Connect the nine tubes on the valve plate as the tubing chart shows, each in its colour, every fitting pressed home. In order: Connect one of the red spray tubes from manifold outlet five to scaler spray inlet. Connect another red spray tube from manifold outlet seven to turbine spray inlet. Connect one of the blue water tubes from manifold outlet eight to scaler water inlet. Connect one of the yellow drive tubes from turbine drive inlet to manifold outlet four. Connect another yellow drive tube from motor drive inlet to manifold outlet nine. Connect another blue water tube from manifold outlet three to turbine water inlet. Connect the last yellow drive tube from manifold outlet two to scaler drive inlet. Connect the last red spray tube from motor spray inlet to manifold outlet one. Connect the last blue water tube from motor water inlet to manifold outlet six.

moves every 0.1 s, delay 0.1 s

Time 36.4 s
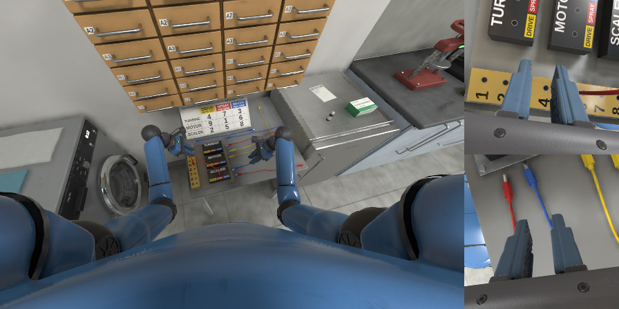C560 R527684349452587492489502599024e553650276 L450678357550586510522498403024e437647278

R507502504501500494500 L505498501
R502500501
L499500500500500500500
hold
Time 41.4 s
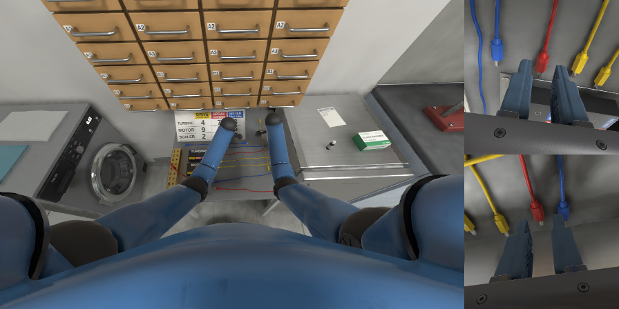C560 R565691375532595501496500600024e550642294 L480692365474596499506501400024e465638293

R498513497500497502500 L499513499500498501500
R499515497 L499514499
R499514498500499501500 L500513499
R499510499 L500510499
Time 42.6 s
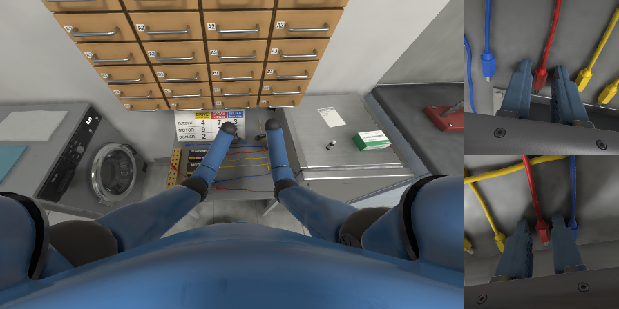C559 R565699374529596502493500600022e551643292 L480699365473596499508501400022e465638293

hold
hold
R500499501 L500500500
R499494500 L501495500
R498488500 L501489501
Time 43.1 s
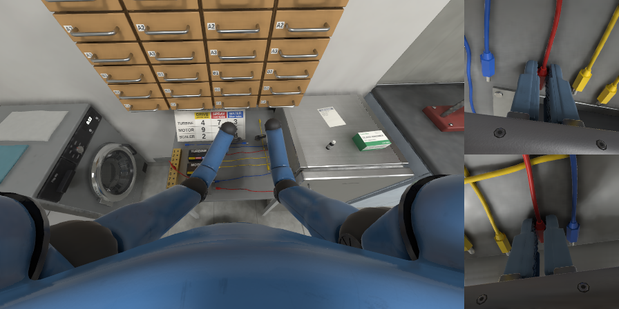C559 R565699374530596502493500600012e551643292 L480699364473596499508501400012e465638293

R497485500 L502485500
R498487500 L501487499
R499493499
L500499500
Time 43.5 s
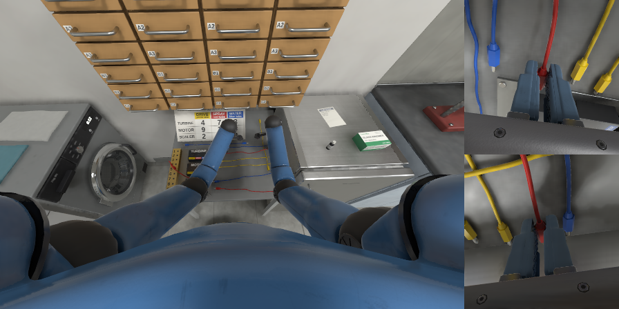C559 R564693374530596503493500600012e550643292 L480694364473596499508501400012e465638293

hold
hold
R499500499 L499499499
R492499498500500503500 L494493498501499497500
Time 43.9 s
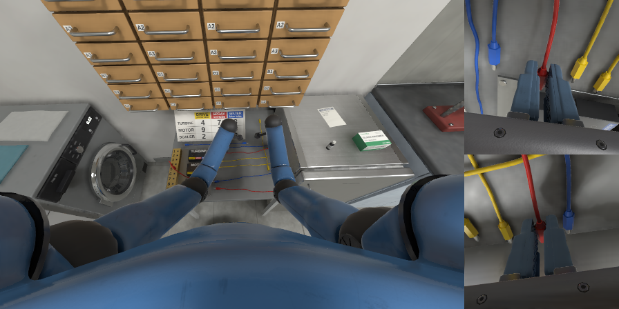C560 R564693373530596502493500600012e550643292 L480694364473596499508501400012e465638292

R482498495500500507500 L487487496501497494500
R470496492500501511500 L477482494502495490500
R461494491500502514500 L469479493502494487500
R457493491499502516500 L464480493503494485500
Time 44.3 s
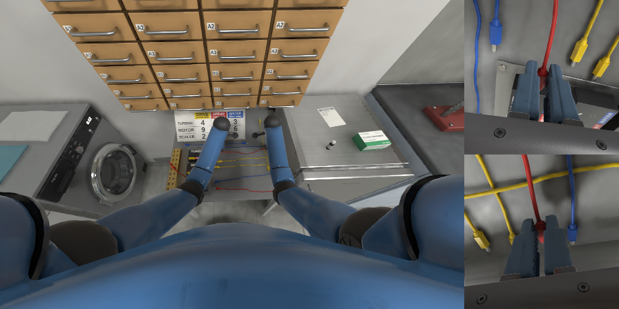C560 R556692371520598503494499600012e549644290 L474689363482598500512502401012e459641289

R455493491499502518500 L461483493503493484500
R455492492499502518500 L460487493503493483500
R455491493499502518500 L460490494504493483500
R455491495499502518500 L460491494505493484500
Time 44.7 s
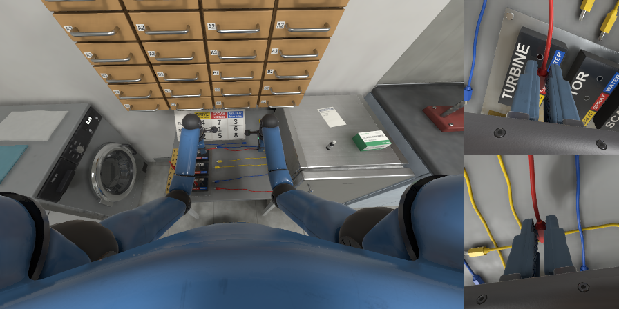C560 R537689368495600501497498600012e548645288 L458681360507600504523503403012e448646282

R456491496500502518500 L461490493505493484500
R455492495500502517500 L463490492505493484500
R454492495500502517500 L464491491505493484500
R456492496500502518500 L466492489506493484500
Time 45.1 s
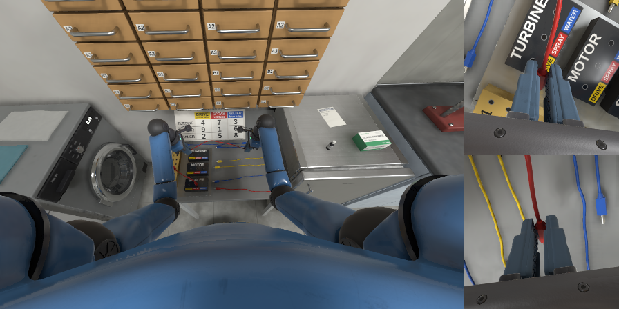C560 R514685365467594502501499600012e546645287 L439676356533593515535503406012e436648275

R458493496500502518500 L468494487506493484500
R459494496500502517500 L470495486507493485500
R460495497500502517500 L472496485507493485500
R461495497500502517500 L474498484508493485500
